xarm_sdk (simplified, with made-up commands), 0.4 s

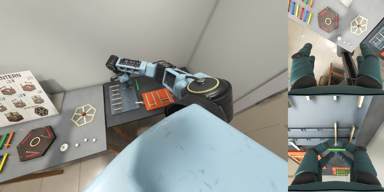R 516 -326 858, -17 -26 -95, 86 -52 -1, 6, tips 19 -11 131, 19 11 131, -19 11 131, -19 -11 131. L 533 250 1180, 0 0 -100, 0 -100 0, 112, tips 19 66 131, 19 -66 131, -19 -66 131, -19 66 131. Base. Head -47 57. Camera 104 -51 1430, 38 -40 -84, -73 -69 0
right.set_servo_cartesian([515.7, -326.2, 857.5, -179.3, 18.3, 59.1])
right.set_gripper_position(46)
right.move_thumb(18.5, -11.2, 131.2)
right.move_index(18.6, 11.1, 131.2)
right.move_middle(-18.6, 10.8, 131.3)
right.move_ring(-18.6, -11.4, 131.5)
left.set_servo_cartesian([533.4, 249.8, 1179.9, -180.0, 0.1, 0.0])
left.set_gripper_position(850)
left.move_thumb(18.6, 66.1, 131.0)
left.move_index(18.6, -66.1, 131.0)
left.move_middle(-18.6, -66.1, 131.0)
left.move_ring(-18.6, 66.1, 131.0)
base.move(0.0, 0.0, 0.0)
head.move(-46.7, 56.5)

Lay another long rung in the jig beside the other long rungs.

right.set_servo_cartesian([516.4, -325.7, 854.4, -179.9, 18.1, 59.0])
right.move_thumb(18.5, -11.7, 131.2)
right.move_index(18.6, 11.0, 131.3)
right.move_middle(-18.6, 10.1, 131.2)
right.move_ring(-18.6, -11.5, 131.4)
left.set_servo_cartesian([533.2, 249.3, 1180.0, -180.0, 0.1, 0.0])
base.move(0.0, -0.1, 0.0)
head.move(-46.6, 56.5)
